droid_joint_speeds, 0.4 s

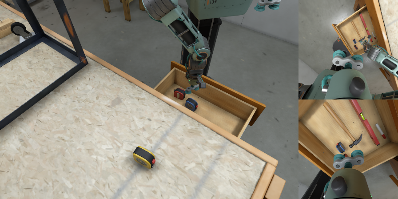R joints 108 20 34 119 38 8 154, 419 -197 877, 3 0 -100, 39 -92 1, 40. L joints 151 -2 60 86 62 -63 -2, 459 -11 1315, 0 0 -100, 0 -100 0, 40. Torso joints 767. Camera 1046 -447 1685, -60 3 -80, 11 99 -5

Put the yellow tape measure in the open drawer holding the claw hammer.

[0.52, 0.21, -0.10, -0.05, 0.05, -0.43, -0.64, 0.00, 0.00, 0.00, 0.00, 0.00, 0.00, 0.00, 0.00, 0.00, 0.000]
